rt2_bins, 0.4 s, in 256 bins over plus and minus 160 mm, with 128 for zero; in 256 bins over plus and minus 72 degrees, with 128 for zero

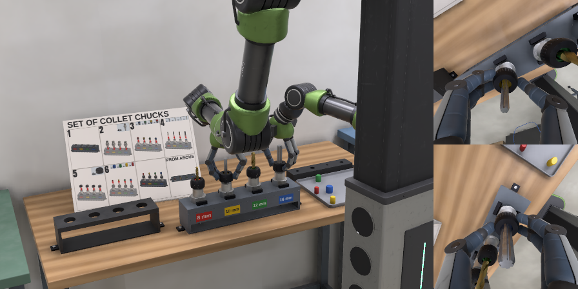R 472 -98 970, 0 0 -100, -91 -41 -1, 35, tips 0 -26 145, 12 26 147, -12 26 147. L 496 78 969, 0 0 -100, -69 -72 0, 35, tips 0 27 145, 12 -25 147, -12 -25 147. Base. Camera -957 954 1690, 81 -47 -35, -51 -86 -3

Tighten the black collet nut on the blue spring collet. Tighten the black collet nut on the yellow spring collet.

0 127 128 128 128 128 194 168 128 124 128 128 132 128 128 131 128 128 128 128 128 127 194 168 128 132 128 128 124 128 128 124 128 128 128 128
